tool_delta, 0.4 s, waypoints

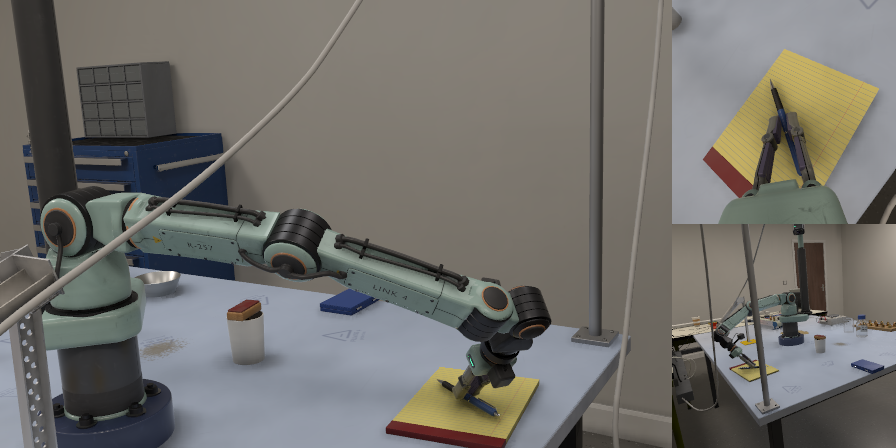R 151 430 962, -23 72 65, 95 0 33, 9. Camera 1211, -1 20 98, 100 6 0

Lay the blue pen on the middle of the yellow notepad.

R498499501501500499491
